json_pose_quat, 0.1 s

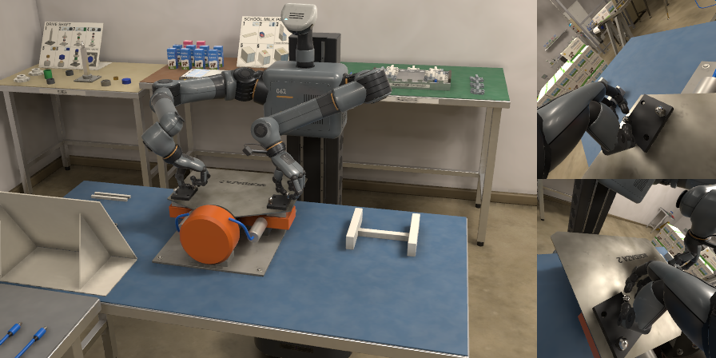R 531 -251 124, -2 -1 -100, -54 84 0, 8, tips 17 29 107, 25 64 109, 6 44 75, -13 40 66. L 522 58 123, 1 0 -100, -39 -92 0, 8, tips 17 -29 107, 25 -64 109, 6 -44 74, -13 -40 66. Base. Camera 2228 515 990, -87 -27 -41, -28 96 -3
{"right": {"position": [0.531, -0.251, 0.124], "rotation": [0.012, 0.280, -0.960, 0.003], "gripper": 0.008, "thumb": [0.017, 0.029, 0.107], "index": [0.025, 0.064, 0.109], "middle": [0.006, 0.044, 0.075], "ring": [-0.013, 0.040, 0.066]}, "left": {"position": [0.522, 0.058, 0.123], "rotation": [0.001, 0.980, -0.197, 0.004], "gripper": 0.008, "thumb": [0.017, -0.029, 0.107], "index": [0.025, -0.064, 0.109], "middle": [0.006, -0.044, 0.074], "ring": [-0.013, -0.040, 0.066]}, "base": [0.000, 0.000, 0.000]}

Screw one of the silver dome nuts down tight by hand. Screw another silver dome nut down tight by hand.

{"right": {"position": [0.530, -0.251, 0.120], "rotation": [0.013, 0.280, -0.960, 0.004], "gripper": 0.004, "thumb": [0.017, 0.032, 0.107], "index": [0.025, 0.060, 0.109]}, "left": {"position": [0.523, 0.058, 0.120], "gripper": 0.004, "thumb": [0.018, -0.032, 0.107], "index": [0.025, -0.060, 0.109], "middle": [0.006, -0.044, 0.075]}}
